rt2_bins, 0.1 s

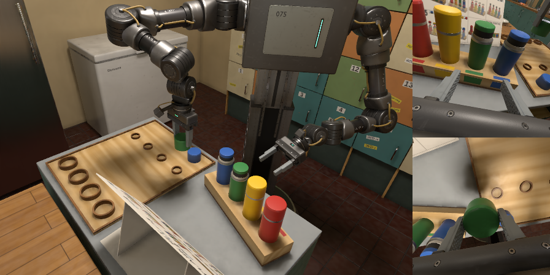R 373 -369 968, 0 0 -100, -65 -76 0, 59. L 390 -49 901, 51 -77 -37, -83 -56 0, 75. Base. Camera 1185 -211 1550, -82 -7 -57, -11 99 3

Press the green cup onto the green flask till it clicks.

0 136 143 135 128 128 128 140 128 128 128 128 128 128 82 128 128 128
